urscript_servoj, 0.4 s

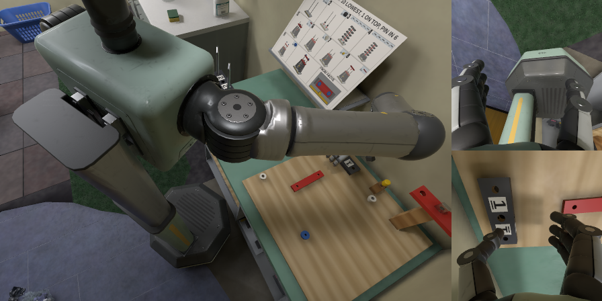R joints 90 60 -122 73 -59 9 -46, 512 -529 907, 0 1 -100, -89 47 1, 75, tips 0 -48 145, 23 45 147, 0 45 147, -23 45 147. L joints -1 25 -106 23 0 10 -90, -22 362 471, -17 -12 -98, 96 -25 -13, 126, tips 0 76 145, 23 -74 147, 0 -74 147, -23 -74 147. Torso joints 858. Base. Camera -147 -371 1701, 43 28 -86, 57 -82 2
servoj([1.5673, 1.0438, -2.1303, 1.2799, -1.0337, 0.1500, -0.8087]) # right
rq_move(103) # right
set_thumb([0.000, -0.048, 0.145]) # right
set_index([0.023, 0.045, 0.147]) # right
set_middle([0.000, 0.045, 0.147]) # right
set_ring([-0.023, 0.045, 0.147]) # right
servoj([-0.0175, 0.4296, -1.8510, 0.4024, -0.0012, 0.1792, -1.5691]) # left
rq_move(0) # left
set_thumb([0.000, 0.076, 0.145]) # left
set_index([0.023, -0.074, 0.147]) # left
set_middle([0.000, -0.074, 0.147]) # left
set_ring([-0.023, -0.074, 0.147]) # left
set_torso([0.858])
set_base([0.000, 0.000, 0.0000])

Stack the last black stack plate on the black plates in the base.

servoj([1.4920, 0.9035, -2.1315, 0.9941, -1.0053, 0.2693, -0.8501]) # right
rq_move(102) # right
set_index([0.023, 0.046, 0.147]) # right
set_ring([-0.023, 0.046, 0.147]) # right
servoj([-0.0189, 0.4304, -1.8506, 0.4042, 0.0013, 0.1770, -1.5694]) # left
set_base([0.000, 0.000, 0.0001])
